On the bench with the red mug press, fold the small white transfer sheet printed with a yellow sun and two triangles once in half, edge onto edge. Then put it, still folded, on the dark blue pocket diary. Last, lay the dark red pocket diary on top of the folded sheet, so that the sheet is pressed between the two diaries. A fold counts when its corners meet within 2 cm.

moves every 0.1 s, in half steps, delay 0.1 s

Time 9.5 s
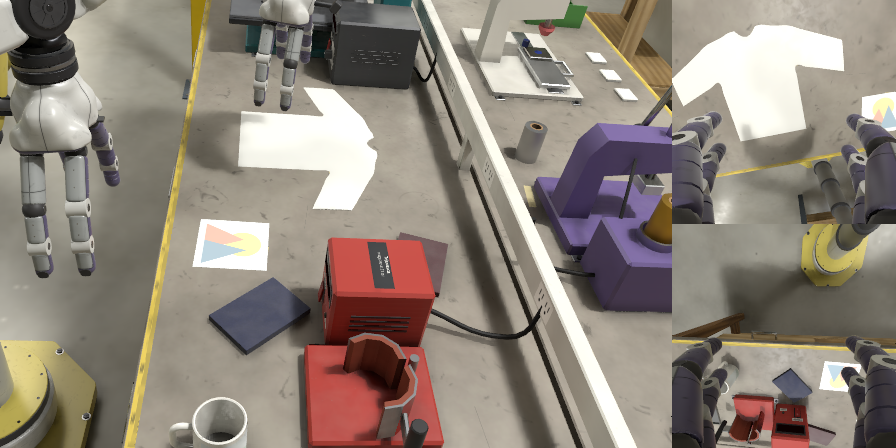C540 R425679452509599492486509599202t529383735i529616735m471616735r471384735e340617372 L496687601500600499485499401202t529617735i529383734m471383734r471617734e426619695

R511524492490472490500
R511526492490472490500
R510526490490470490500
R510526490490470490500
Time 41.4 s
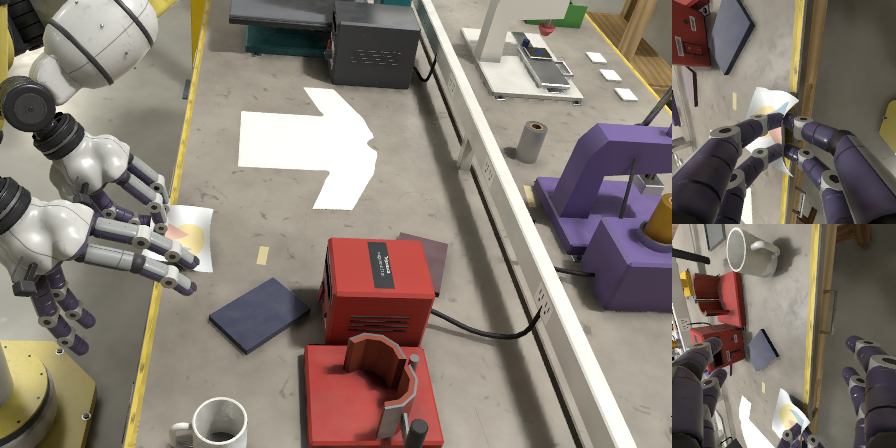C540 R444713439564577505424564493202t529383735i529617735m471617735r471383735e316651342 L439728505552585507416553489000t529508734i529489735m471489735r471509735e460603581

L518480502496500525500
L518484502496500525500
L517486500497500527500
L517486503497500527500
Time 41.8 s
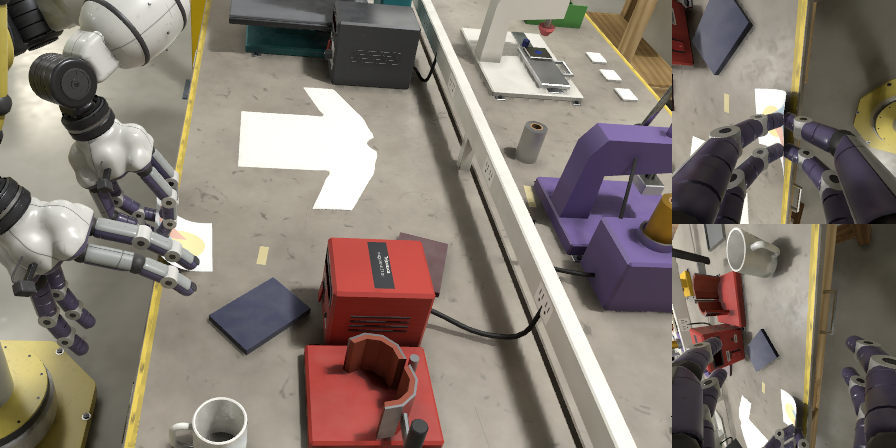C540 R444713438564577505424564493202t529383735i529617735m471617735r471383735e316651342 L442724505535594505407535489000t529507734i529489735m471489735r471508734e465608600

L517488503495498528500
L514492502496498522500
L511494502497500517500
L506496501500500510500
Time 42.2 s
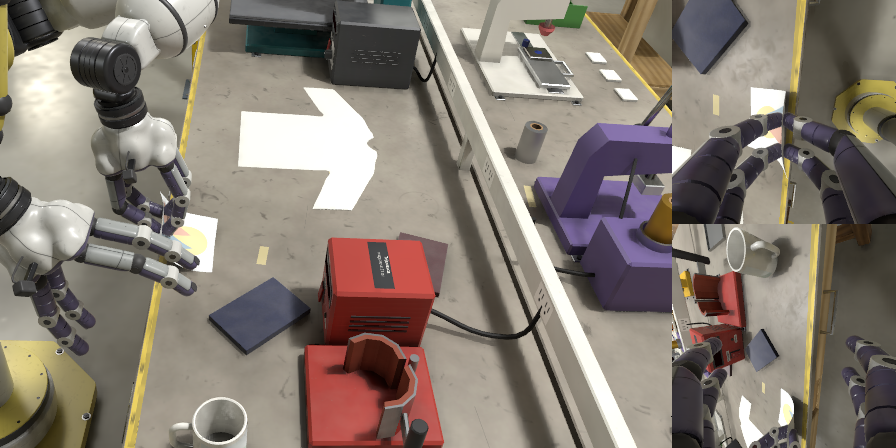C540 R444713439564577505424564493202t529383735i529617735m471617735r471383735e316651342 L444722506519598502403519488000t530507734i529489736m471489735r471508734e468614612

hold
hold
hold
hold
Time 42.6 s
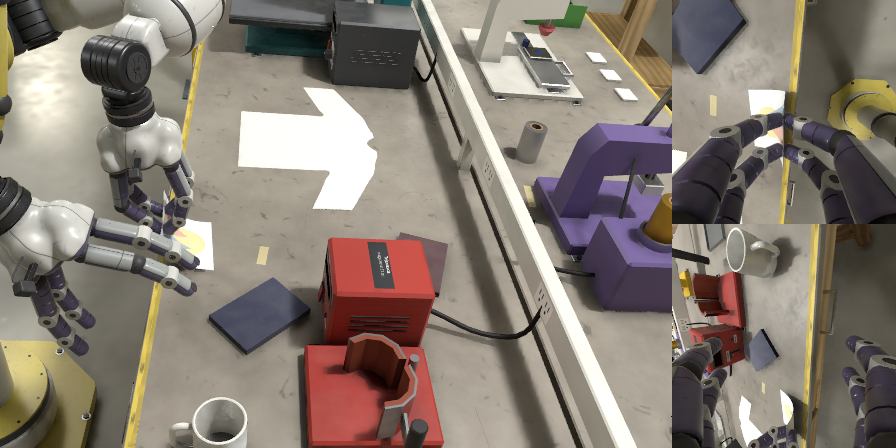C540 R444713439564577505424564493202t529383735i529617735m471617735r471383735e316651342 L444722506517599502402517488000t530507734i529489736m471489735r471508734e468615612

hold
hold
hold
hold
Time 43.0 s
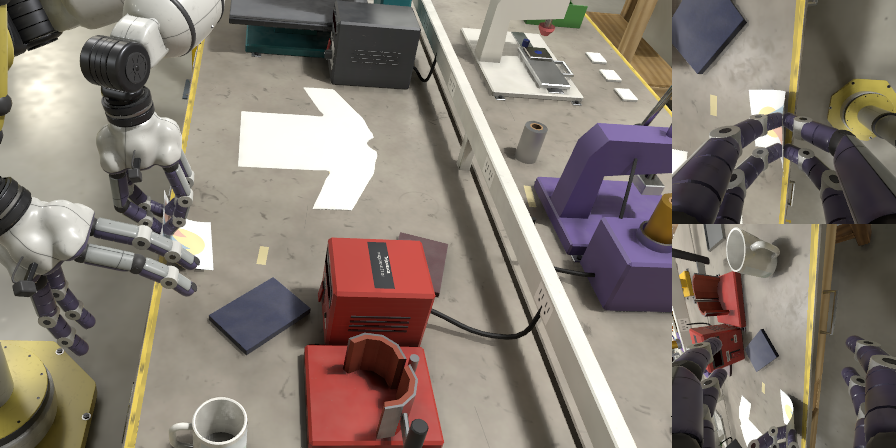C540 R444713439564577505424564493202t529383735i529617735m471617735r471383735e316651342 L444722506517598502402517488000t530507734i529489736m471489735r471508734e468615612

hold
hold
hold
hold
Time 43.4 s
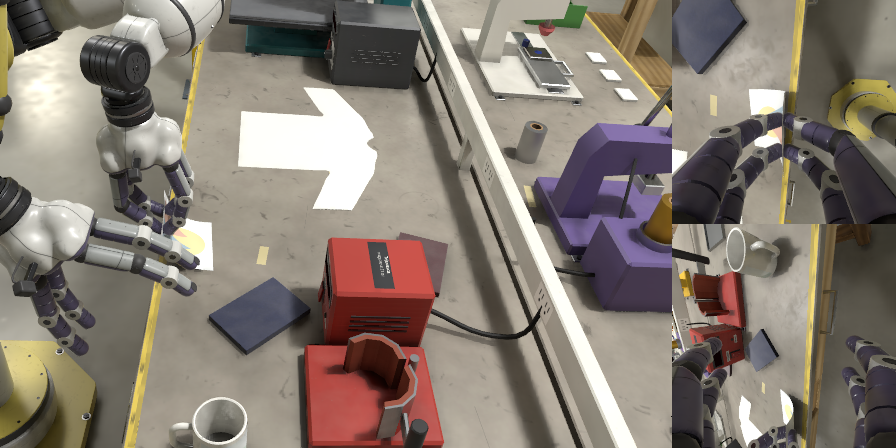C540 R444713439564577505424564493202t529383735i529617735m471617735r471383735e316651342 L444722506517598502402517488000t530507734i529489736m471489735r471508734e468615612

hold
hold
hold
hold
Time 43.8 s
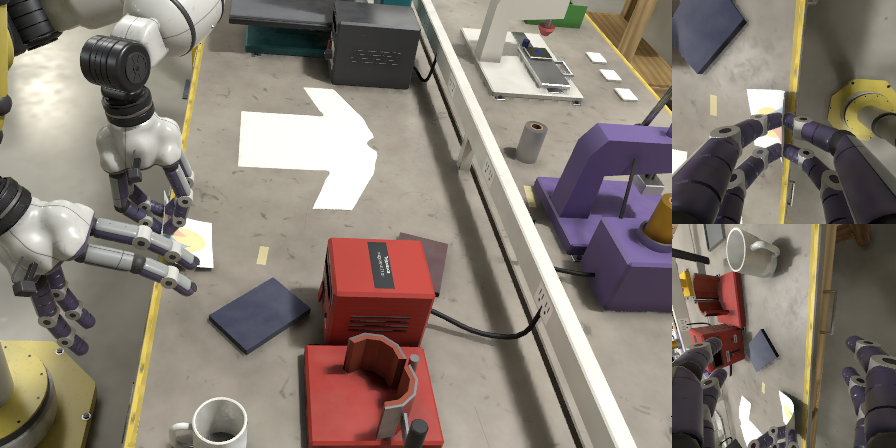C540 R444713439564577505424564493202t529383735i529617735m471617735r471383735e316651342 L444722506517598502402517488000t530507734i529489736m471489735r471508734e468615612

hold
hold
hold
hold
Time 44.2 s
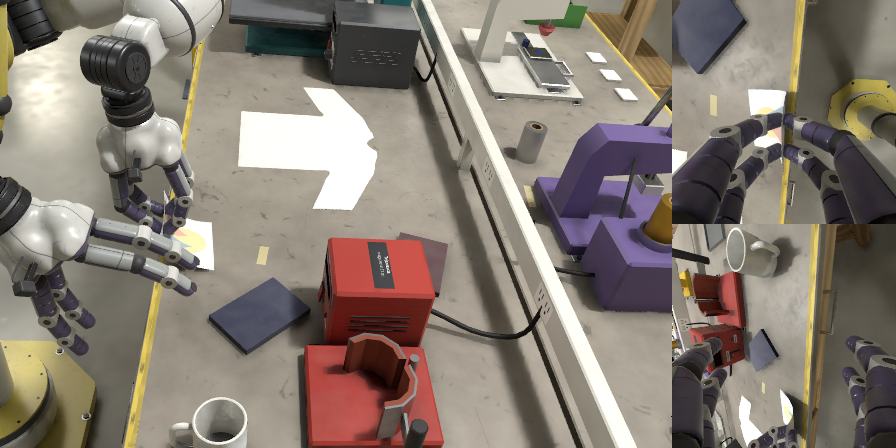C540 R444713439564577505424564493202t529383735i529617735m471617735r471383735e316651342 L444722506517599502402517488000t530507734i529489736m471489735r471508734e468615612

hold
hold
hold
hold
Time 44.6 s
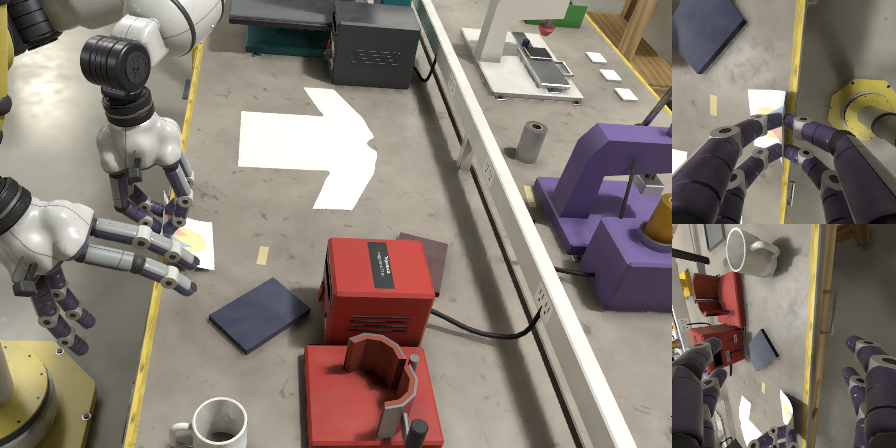C540 R444713439564577505424564493202t529383735i529617735m471617735r471383735e316651342 L444722506517599502402517488000t530507734i529489736m471489735r471508734e468615612

hold
hold
hold
hold
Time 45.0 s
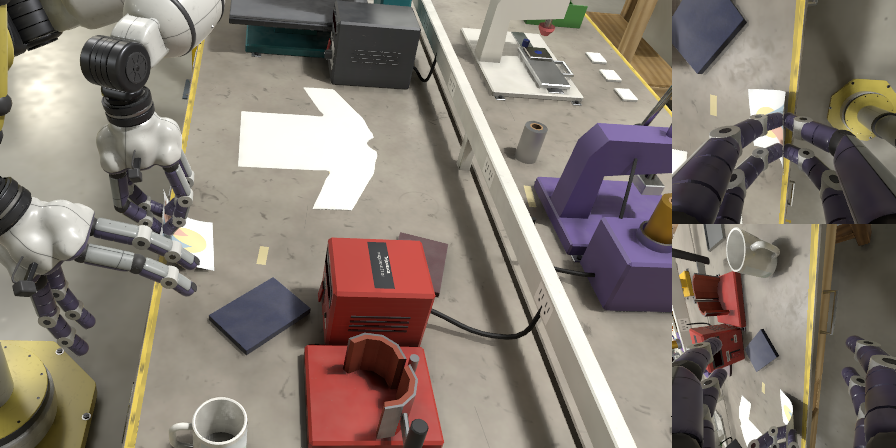C540 R444713439564577505424564493202t529383735i529617735m471617735r471383735e316651342 L444722506517598502402517488000t530507734i529489736m471489735r471508734e468615612

hold
hold
hold
hold
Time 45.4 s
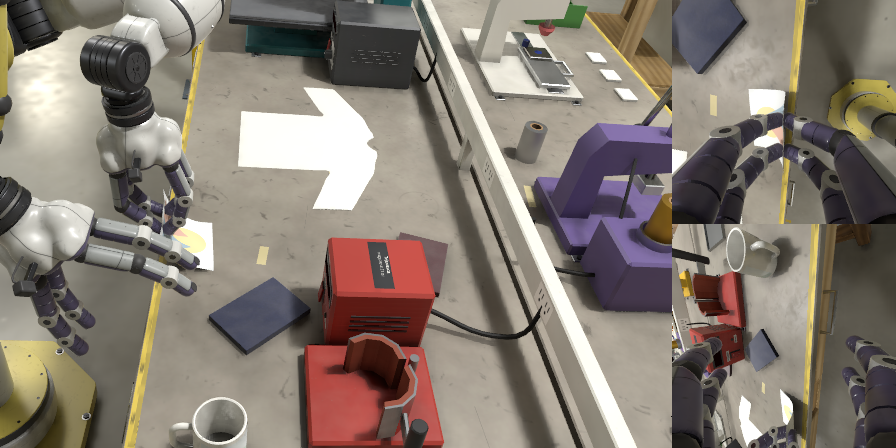C540 R444713439564577505424564493202t529383735i529617735m471617735r471383735e316651342 L444722506517599502402517488000t530507734i529489736m471489735r471508734e468615612

hold
hold
hold
hold
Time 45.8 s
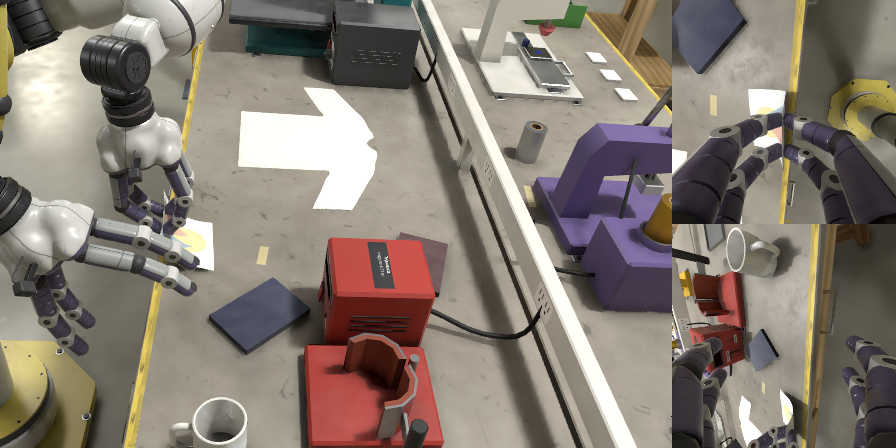C540 R444713439564577505424564493202t529383735i529617735m471617735r471383735e316651342 L444722506517599502402517488000t530507734i529489736m471489735r471508734e468615612

hold
hold
hold
hold
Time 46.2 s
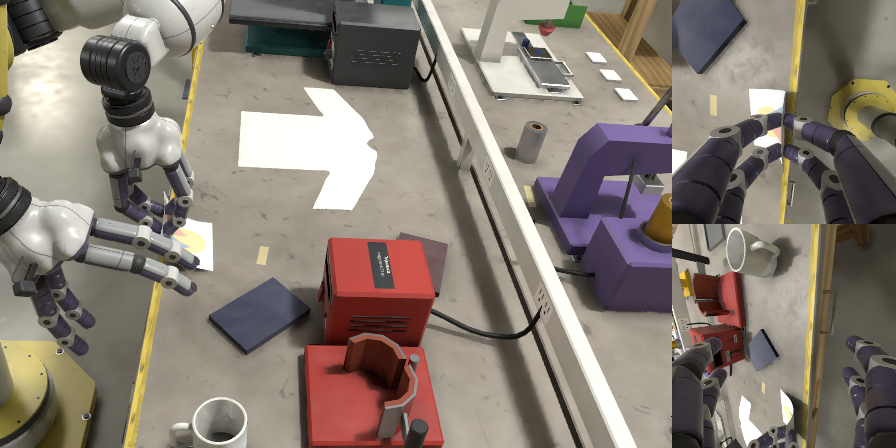C540 R444713439564577505424564493202t529383735i529617735m471617735r471383735e316651342 L444722506517599502402517488000t530507734i529489736m471489735r471508734e468615612

hold
hold
hold
hold
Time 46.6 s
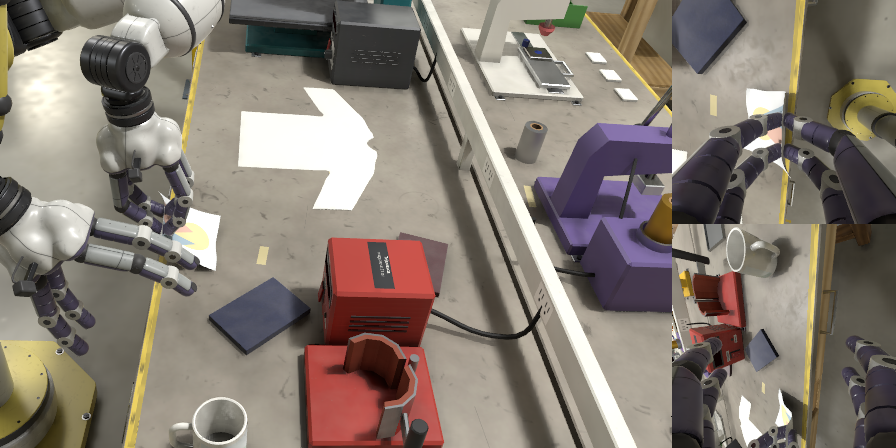C540 R444713439564577505424564493202t529383735i529617735m471617735r471383735e316651342 L444722506517599502402517488000t530507734i529489736m471489735r471508734e468615612

hold
hold
hold
hold
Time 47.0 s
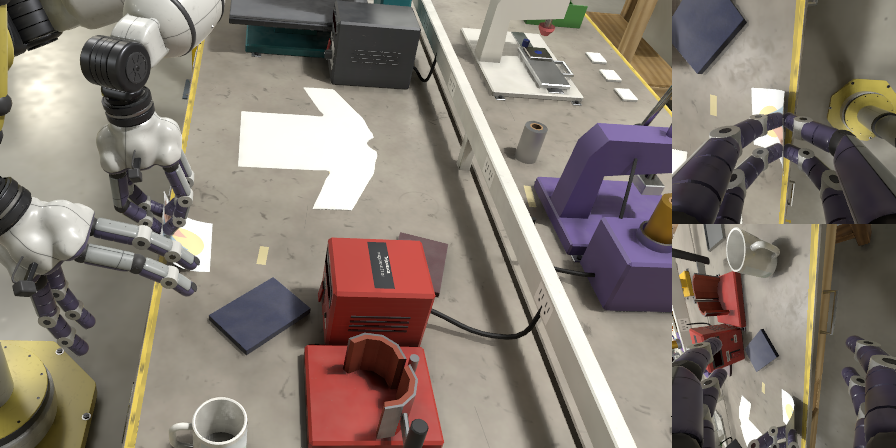C540 R444713439564577505424564493202t529383735i529617735m471617735r471383735e316651342 L444722506517599502402517488000t530507734i529489736m471489735r471508734e468615612

hold
hold
hold
hold
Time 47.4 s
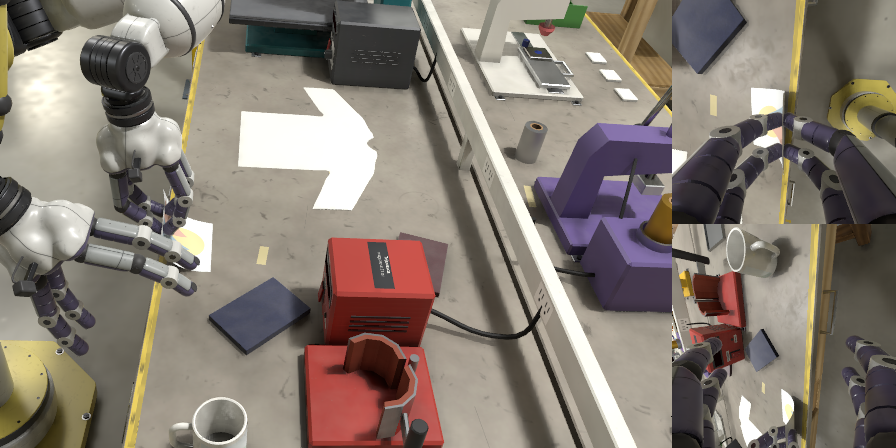C540 R444713439564577505424564493202t529383735i529617735m471617735r471383735e316651342 L444722506517599502402517488000t530507734i529489736m471489735r471508734e468615612

hold
hold
hold
hold
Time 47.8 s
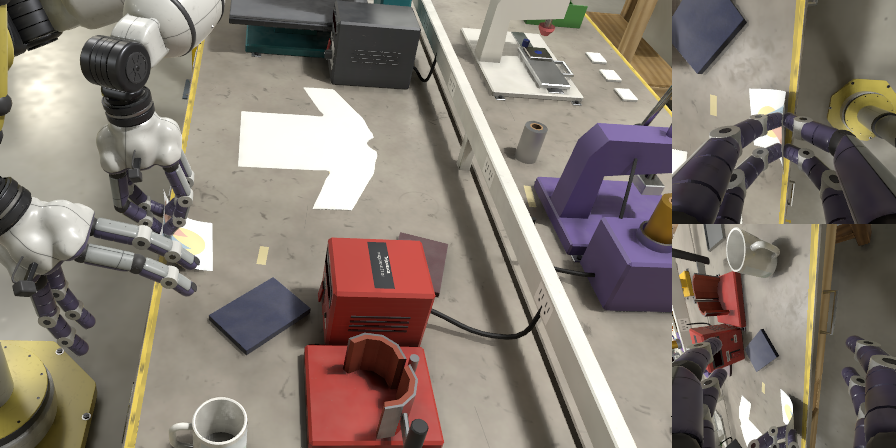C540 R444713439564577505424564493202t529383735i529617735m471617735r471383735e316651342 L444722506517599502402517488000t530507734i529489736m471489735r471508734e468615612

hold
hold
hold
hold
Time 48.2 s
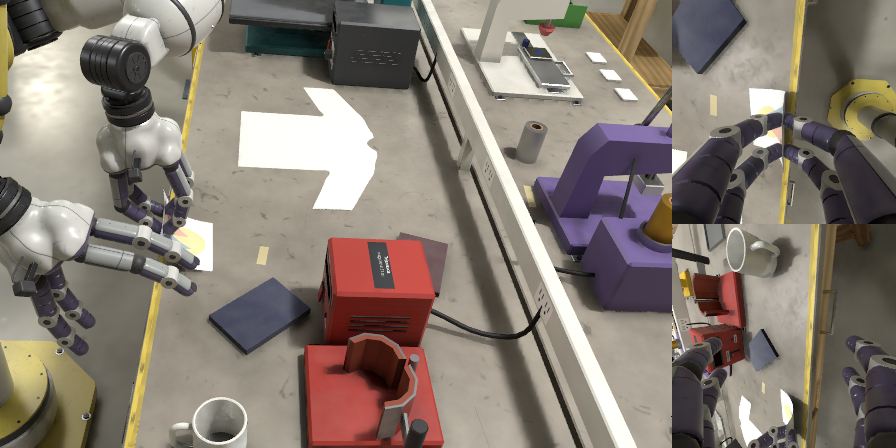C540 R444713439564577505424564493202t529383735i529617735m471617735r471383735e316651342 L444722506517599502402517488000t530507734i529489736m471489735r471508734e468615612

hold
hold
hold
hold
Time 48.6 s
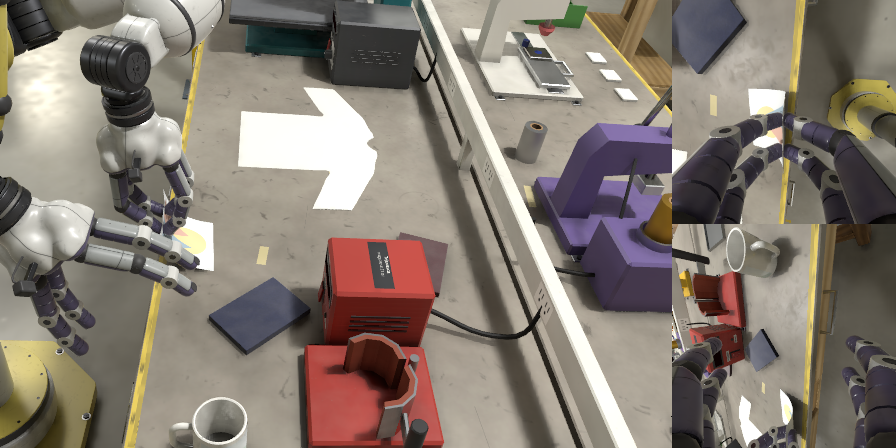C540 R444713439564577505424564493202t529383735i529617735m471617735r471383735e316651342 L444722506517599502402517488000t530507734i529489736m471489735r471508734e468615612

hold
hold
hold
hold
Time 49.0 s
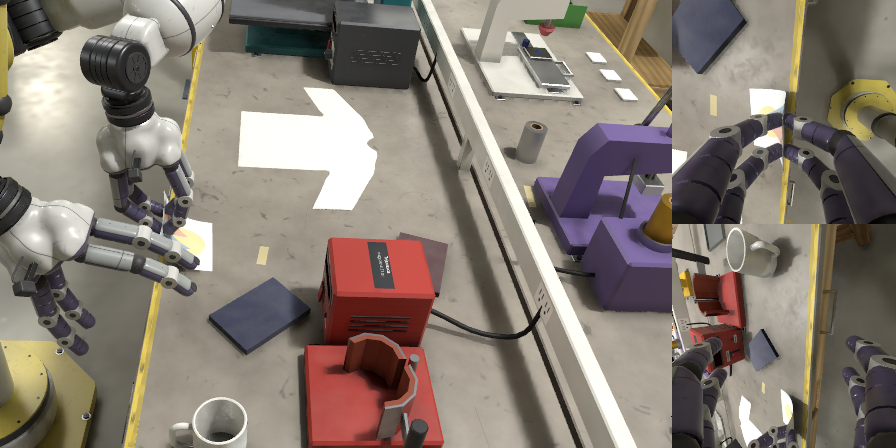C540 R444713439564577505424564493202t529383735i529617735m471617735r471383735e316651342 L444722506517599502402517488000t530507734i529489736m471489735r471508734e468615612

hold
hold
L504500499497498507500
L508500501496498515500
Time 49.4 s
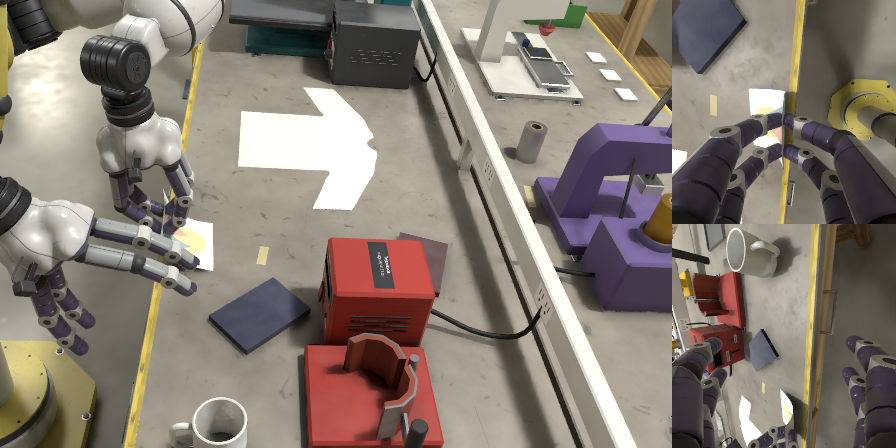C540 R444713439564577505424564493202t529383735i529617735m471617735r471383735e316651342 L444722506517599502402517488000t530507734i529489736m471489735r471508734e468615612

L514500502495498521500e508528543
L515498504494498526500
L517496503493496529500
L517500503493496529500
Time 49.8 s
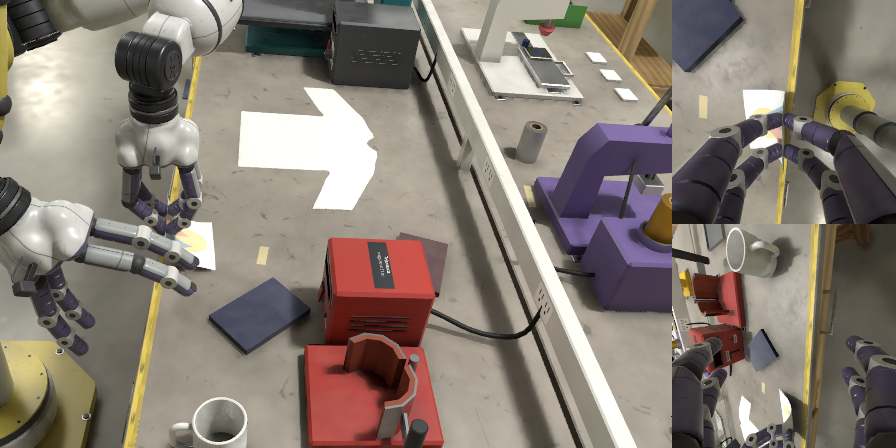C540 R444713438564577505424564493202t529383735i529617735m471617735r471383735e316651342 L446722506498600498401498485000t530507734i529489736m471489735r471508734e471623622

L517502503493496529500i500539479m500537480
L514502502493498529500
R500500500 L516502501493498529500
L516504501495498528500
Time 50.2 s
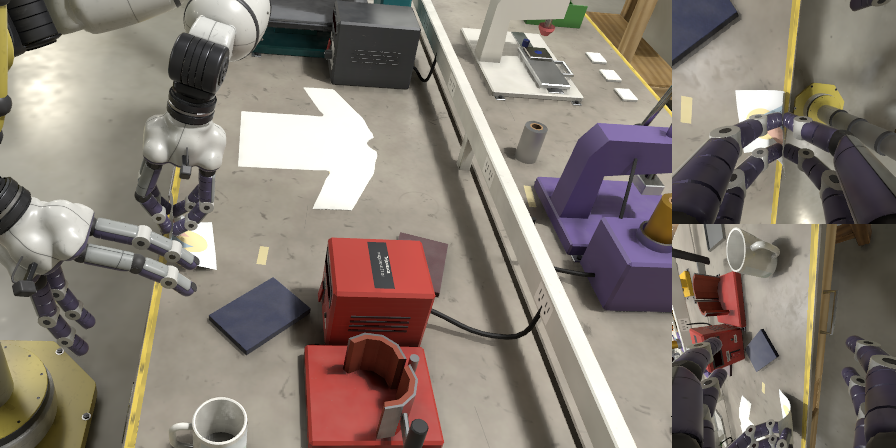C540 R444713439564577505424564493202t529383735i529617735m471617735r471383735e316651342 L448722507477597493404476485000t530507734i529488736m471489735r471508734e473633630

L514504502495498528500e507536517
L514504502496500529500r500467482
L515504504496500529500
L515506504496498529500
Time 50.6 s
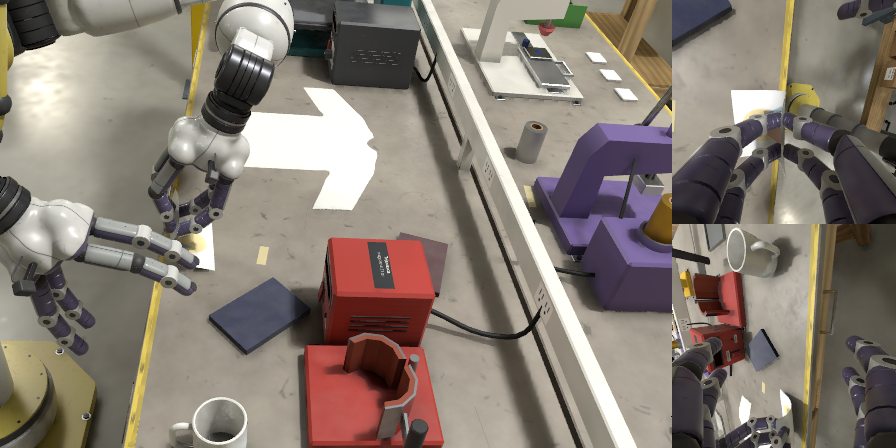C540 R444713439564577505424564493202t529383735i529617735m471617735r471383735e316651342 L450722507460591491410459485000t530506734i529488736m471489735r471507734e474639632

L514506502493498529500
L514508502493500529500
L518510502496500529500
L523512501496500529500e508536490
